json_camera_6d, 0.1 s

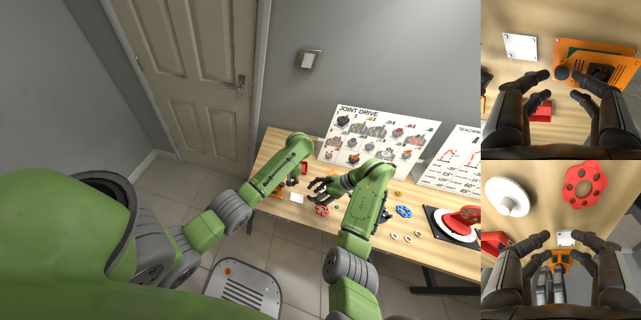R 320 149 707, -43 43 79, -33 75 -58, 31, tips 19 -24 147, 18 24 146, -18 23 146, -18 -23 147. L 200 92 743, 2 56 83, -97 -18 14, 34, tips 18 24 147, 18 -25 146, -18 -24 146, -18 24 147. Base. Camera 709, 0 -62 -79
{"right": {"position": [0.320, 0.149, 0.707], "rotation": [0.842, 0.509, 0.179, -0.326, 0.745, -0.582], "gripper": 0.031, "thumb": [0.019, -0.024, 0.147], "index": [0.018, 0.024, 0.146], "middle": [-0.018, 0.023, 0.146], "ring": [-0.018, -0.023, 0.147]}, "left": {"position": [0.200, 0.092, 0.743], "rotation": [-0.229, 0.812, -0.537, -0.973, -0.180, 0.142], "gripper": 0.034, "thumb": [0.018, 0.024, 0.147], "index": [0.018, -0.025, 0.146], "middle": [-0.018, -0.024, 0.146], "ring": [-0.018, 0.024, 0.147]}, "base": [0.000, 0.000, 0.000]}

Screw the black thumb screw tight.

{"right": {"position": [0.321, 0.149, 0.707], "rotation": [0.843, 0.508, 0.178, -0.327, 0.745, -0.582], "gripper": 0.031, "thumb": [0.019, -0.024, 0.147], "index": [0.018, 0.024, 0.147], "middle": [-0.018, 0.023, 0.146], "ring": [-0.018, -0.023, 0.146]}, "left": {"position": [0.193, 0.091, 0.743], "rotation": [0.143, 0.824, -0.548, -0.990, 0.112, -0.090], "gripper": 0.033, "thumb": [0.018, 0.024, 0.147], "index": [0.018, -0.025, 0.146], "middle": [-0.018, -0.024, 0.146], "ring": [-0.018, 0.024, 0.146]}, "base": [0.000, 0.000, 0.000]}
